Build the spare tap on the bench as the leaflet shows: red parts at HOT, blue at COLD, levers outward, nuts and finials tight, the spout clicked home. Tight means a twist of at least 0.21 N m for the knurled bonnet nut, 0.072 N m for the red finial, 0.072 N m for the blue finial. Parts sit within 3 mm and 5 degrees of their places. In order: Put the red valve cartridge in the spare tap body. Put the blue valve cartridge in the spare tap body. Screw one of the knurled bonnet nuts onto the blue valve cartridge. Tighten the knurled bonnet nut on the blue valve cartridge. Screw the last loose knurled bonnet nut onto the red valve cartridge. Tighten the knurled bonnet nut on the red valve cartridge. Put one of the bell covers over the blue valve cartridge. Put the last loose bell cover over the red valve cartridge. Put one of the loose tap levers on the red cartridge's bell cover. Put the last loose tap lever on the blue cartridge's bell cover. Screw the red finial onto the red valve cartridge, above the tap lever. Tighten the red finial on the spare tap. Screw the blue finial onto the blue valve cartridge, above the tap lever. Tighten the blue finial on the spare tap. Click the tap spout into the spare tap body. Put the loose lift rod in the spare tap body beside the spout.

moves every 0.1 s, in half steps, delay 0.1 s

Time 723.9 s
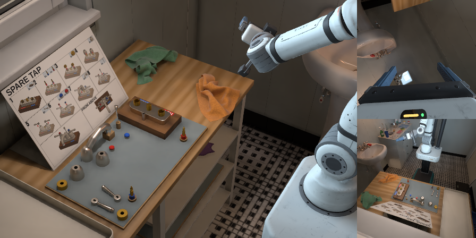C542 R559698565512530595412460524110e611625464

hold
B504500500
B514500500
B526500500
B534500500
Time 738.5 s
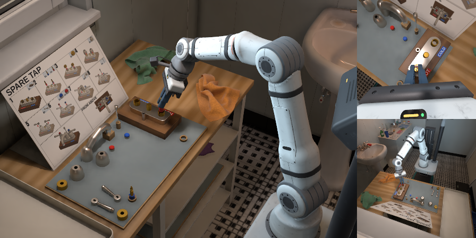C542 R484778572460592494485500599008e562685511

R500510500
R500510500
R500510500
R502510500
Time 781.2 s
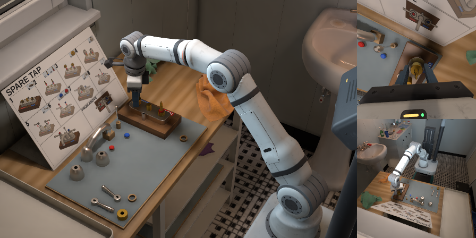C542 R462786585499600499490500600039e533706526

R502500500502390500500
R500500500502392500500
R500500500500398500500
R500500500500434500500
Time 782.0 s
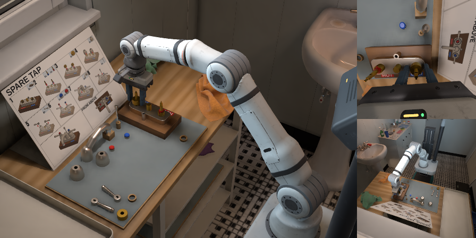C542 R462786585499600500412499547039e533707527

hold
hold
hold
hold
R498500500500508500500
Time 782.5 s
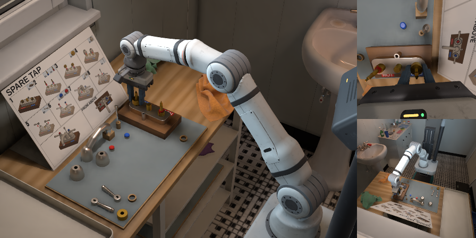C542 R463786585499600499412500547031e533707527

R498500500500546500500
R498500500500586500500
R498500500500608500500
R498500500500614500500
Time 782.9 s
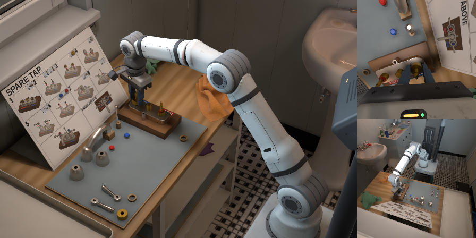C542 R463786585499600500437500578031e533706526

R498500500500616500500
R498500500498616500500
R498500500498614500500
R498500500498614500500
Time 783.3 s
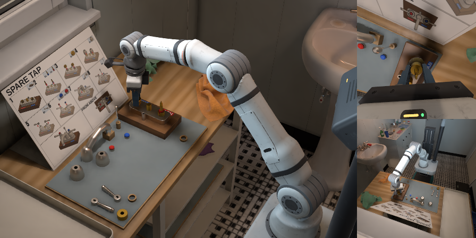C542 R463786585499600500514500599031e533707526

R498500500500614502500
R498500500500616502500
R498500500498616502500
R498500500498614502500
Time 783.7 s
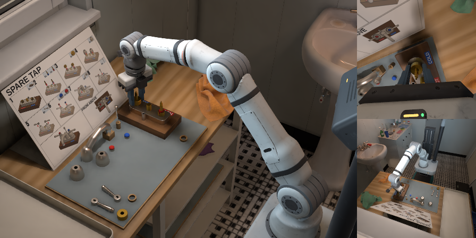C542 R463786585500600500582500558031e533707526

R498500500498614502500
R498500500500614502500
R498500500500614502500
R498500500500614502500
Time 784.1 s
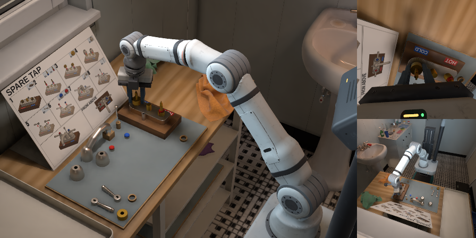C542 R463786585500600500598500480031e532707526

R498500500500614502500
R498500500500610502500
R498500500500590502500
R498500500500570502500
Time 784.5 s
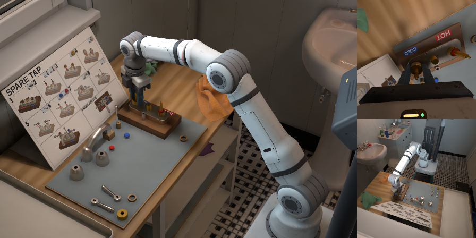C542 R463786585500600500555500416031e532707526

R498500500500562502500
R498500500500560502500
R498500500500560502500
R500500500500558500500
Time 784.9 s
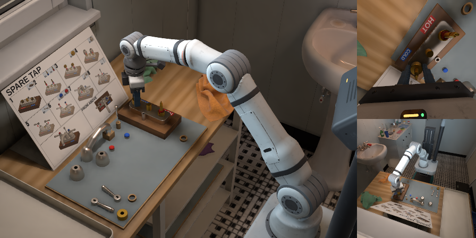C542 R462786585499600500515500401032e533707526

R500500500500538500500
R500500500500516500500
hold
hold
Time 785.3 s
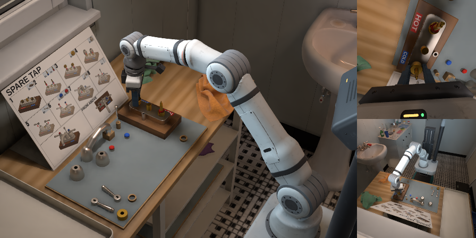C542 R462786585499600500493500400031e533707526

R500500500500520500500
R500500500500536500500
R500500500500530500500
hold
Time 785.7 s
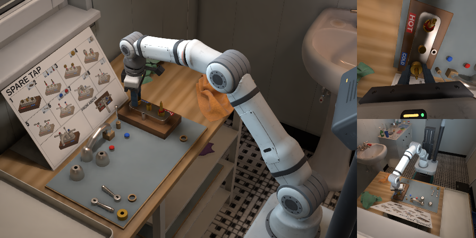C542 R462786585499600500479500402031e533707526

hold
hold
R502500500500504500515
R502500500500504500510
hold
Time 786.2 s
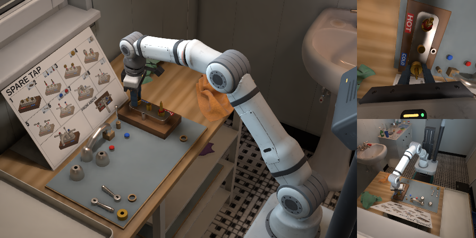C542 R462786585499600500477500403030e533707526

hold
hold
hold
R500498500500476500500
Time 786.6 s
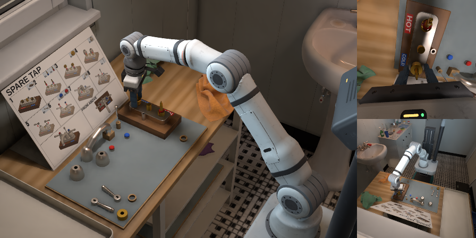C542 R463786585499600500476500403040e533707526

R500498500500430500500
R500500500500396500500
R500500500500386500500
R500500498500384500500
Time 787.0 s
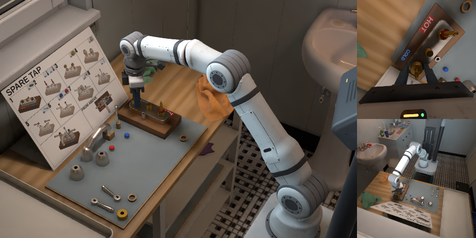C542 R462786585499600500537500407040e533707527

R500500498500384500500
R500500500500384500500
R500498500500384498500
R502498500500384498500
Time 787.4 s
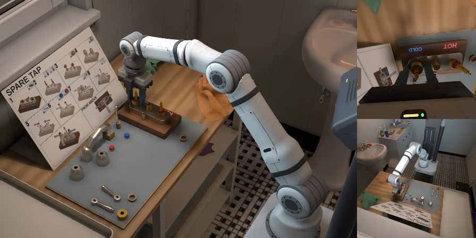C542 R462786585500600499590500456040e532707527

R500500500500384500500
R500500500500384500500
R500500500500384500500
R500500500500384500500
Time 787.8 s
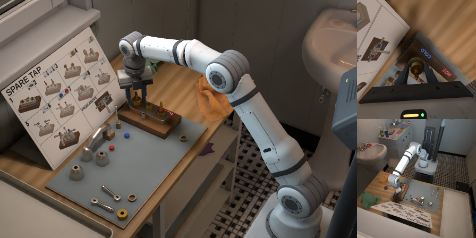C542 R462786585500600500593500537040e532707527

R502500500500384500500
R500500500500384498500
R500498500500384498500
R500488500500410500500
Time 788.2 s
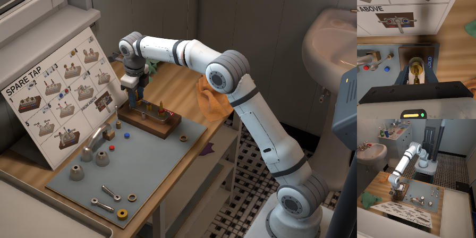C542 R462786585501600500535500594040e532707527

R502468500500454500500
R502444496500480500511
R499424492500478500500
R498416476500470500500
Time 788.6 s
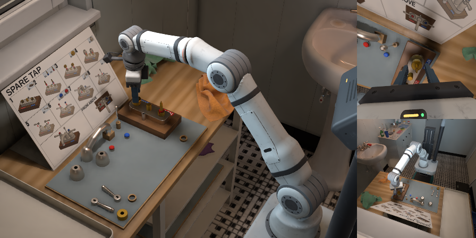C542 R463778585501600500501500600048e533706526

R499422456500464500500
R498438436500462500500
R499456422500462500500
R497474414500462500500
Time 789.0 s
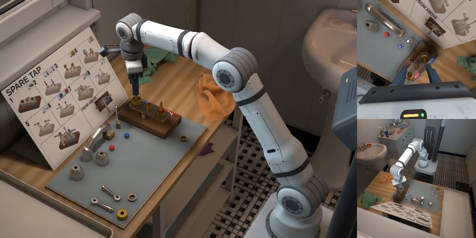C542 R462763575500600501475500597051e536700520

R496488410500462500500
R498500408500462500500
R498508406498462500500
R496512408498462500500
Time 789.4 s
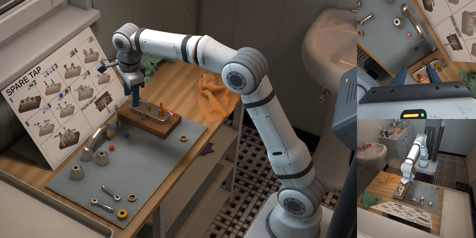C542 R461761556500600501449499586051e541693509

R496516410500462500500
R496520410500462500500
R498524408498462498500
R496526410498462498500
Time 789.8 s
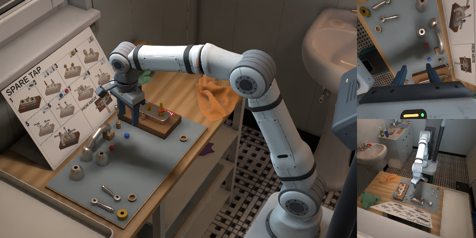C542 R460765537500600501428499569051e544689500

R496528412500462500500
R496530412500462502500
R496532412498462500500
R497534414498462500500
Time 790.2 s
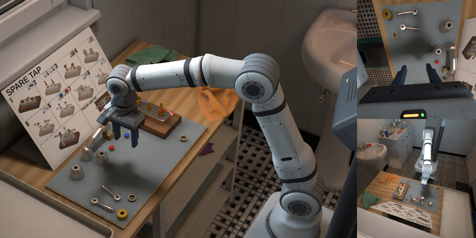C542 R460771518500600501411499547051e546686493

R497534414500462500500
R499534414500462500500
R497536414498460500500
R497538416498462500500
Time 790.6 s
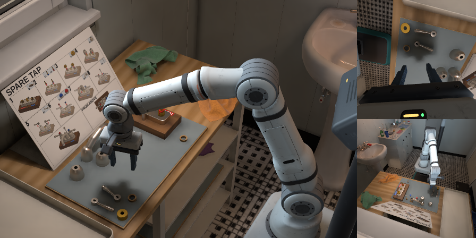C542 R459780498500600500401500517051e545686486

R497538416498462500500
R497536418500464500500
R497536424500466500500
R498530438498472500500
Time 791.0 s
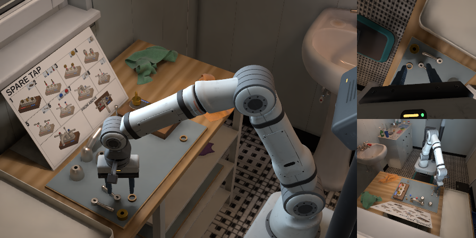C542 R458786483500600500400500493051e543687482

R497522458498480500500
R500512476500488500500
hold
R500500498
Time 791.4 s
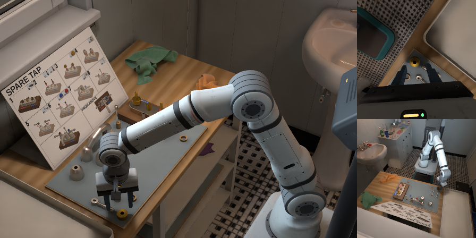C542 R458791475500600500402500480051e540688478

hold
hold
hold
R504506500498498500500
R508514498
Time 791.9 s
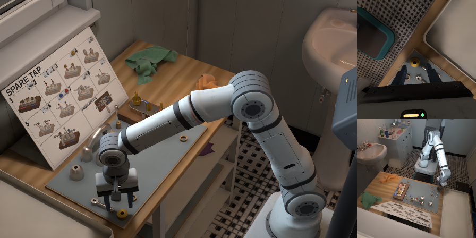C542 R458791475500600500402500480051e540688478

R510528497498498500500
R506536498500498500500
R504536500
R502530500
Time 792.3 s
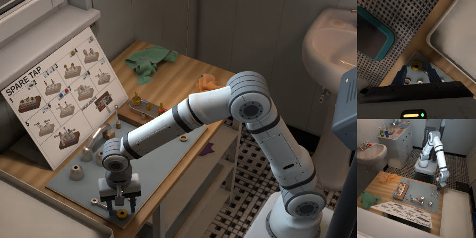C542 R459797475500600499402500479051e539689478

R500520500
R500514500
hold
hold
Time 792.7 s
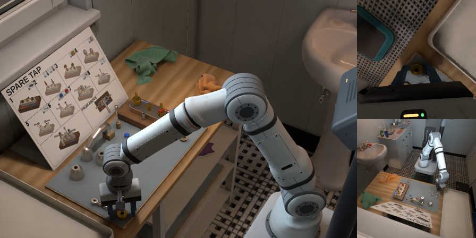C542 R459801475500600499402500479051e537690478

R500498500500500500468
hold
hold
R500500500
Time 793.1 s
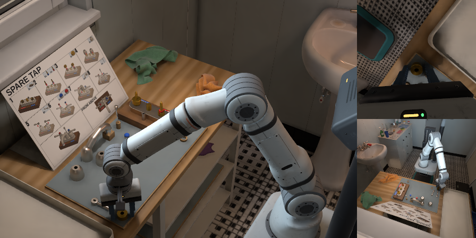C542 R459801475500600499402500479040e537690478

hold
hold
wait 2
R500486500500502500500
R502470504500506500500
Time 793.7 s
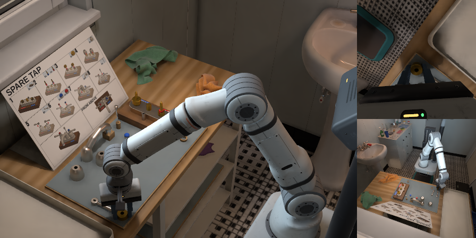C542 R459800475500600499402500479031e538690478

R505448522500518500500
R511436543500528500500
R516436563500534500500
R519442577500536500500
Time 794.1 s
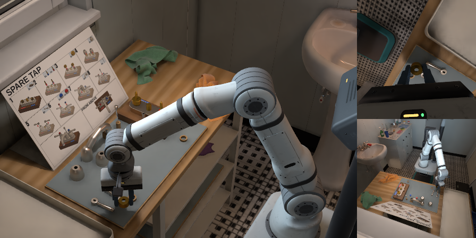C542 R461790481499600499400499493031e542687480

R521450585500538500500
R524454589500538500500
R524460591500538498500
R522464593502538498500
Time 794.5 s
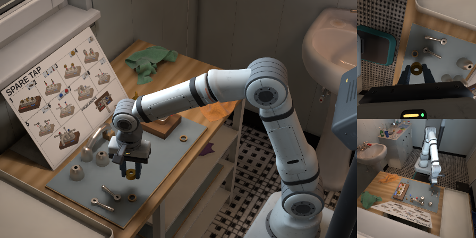C542 R466779498499600499402499520031e550684485

R522468593502538500500
R524470593502538500500
R524472595500538500500
R524474595500538500500
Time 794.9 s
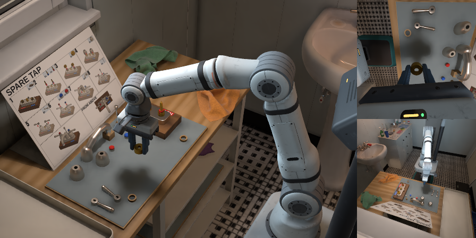C542 R470773518499600499411500546031e554683490

R524476595500538500500
R524478595502538498500
R524480597502538498500
R524484597502538500500
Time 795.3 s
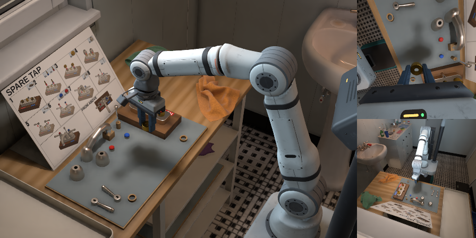C542 R475768538499600499427500569031e556683496

R524486599500538500500
R524488597500538500500
R524494595500538500500
R524500591502536500500
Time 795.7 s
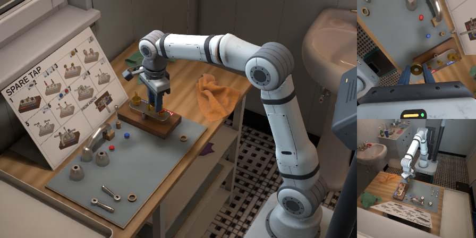C542 R481765560499600499452501588031e554686506

R519514575502530498500
R514524555500524500500
R508526530500514500500
R503522510
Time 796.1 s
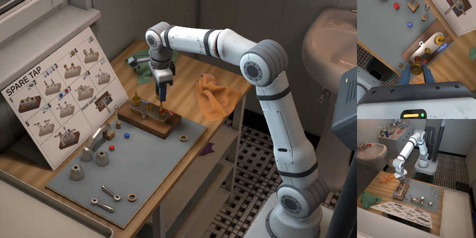C542 R484769572499600499468501595031e552688511

R500514500
hold
hold
hold
R500500500
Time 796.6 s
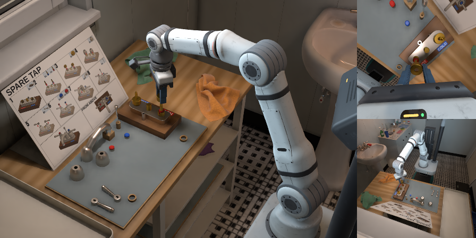C542 R484771573499600499468501595031e552689512

R500502498502502500500
R500506496
R500508496
R500510498
R500510500
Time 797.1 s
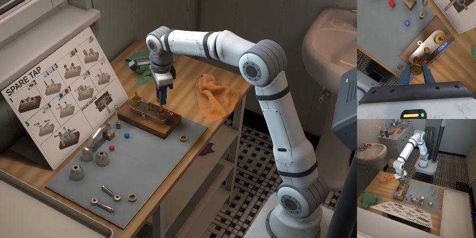C542 R484772572499600500469500595031e552689512

R500510500
R500510500
R500512500
R500510500
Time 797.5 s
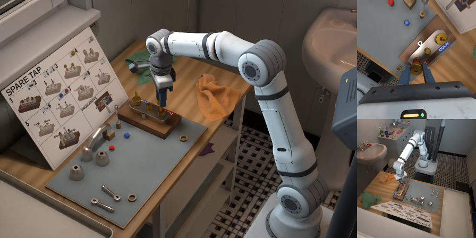C542 R484775572500600500469500595031e551689512

R500510500
R500510500
R500512500
R500510500
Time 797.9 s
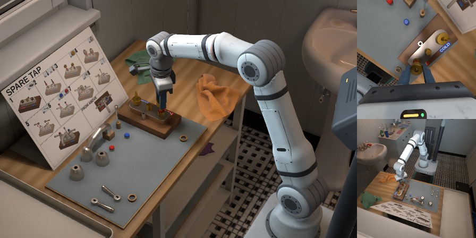C542 R484777572499600500469500595031e551689513

R500510500
R500510500
R500512500
R500512498
